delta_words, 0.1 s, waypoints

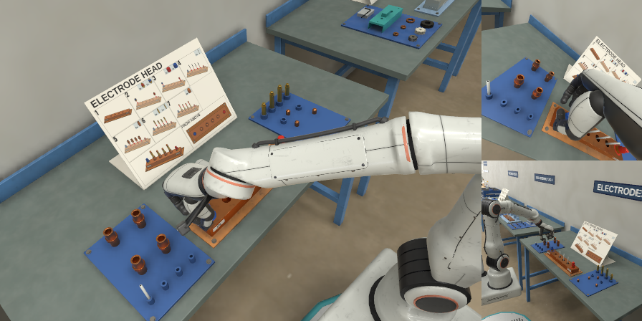R -166 707 475, -2 100 3, -74 -4 67, 4, tips 24 48 154, 25 86 157, 9 62 105, -14 58 94, -30 56 84. Base. Camera 826, -5 73 68, 100 7 0

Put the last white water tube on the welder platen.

R left 37 down 1 near 61 tipaway 1 tipleft 1 close 1t500501500i500500500m500500501r500500500l500499500 B500500500
